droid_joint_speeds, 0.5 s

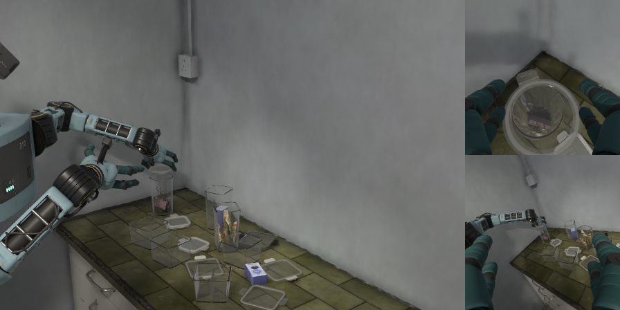R joints 37 48 -18 119 125 -63 70, 410 -65 464, 0 99 -13, 93 -5 -36, 112, tips 19 -66 131, 19 66 131, -19 66 131, -19 -66 131. L joints 99 109 -115 106 -149 75 7, 320 707 209, 7 76 -65, 99 -10 0, 85, tips 18 51 131, 19 -51 131, -19 -54 131, -19 54 131. Torso joints 818. Camera 873 -1295 896, -13 94 -30, 99 14 0

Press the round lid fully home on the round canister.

[0.00, 0.00, 0.00, 0.00, 0.00, 0.00, 0.00, 0.00, 0.000, 0.000, 0.000, 0.000, 0.000, 0.000, 0.000, 0.000, 0.000, 0.000, 0.000, 0.000, -0.01, 0.01, 0.01, -0.04, 0.02, -0.04, -0.01, 0.24, 0.000, 0.000, 0.000, 0.000, 0.000, 0.000, 0.000, 0.006, -0.002, 0.000, -0.006, -0.002, -0.001]
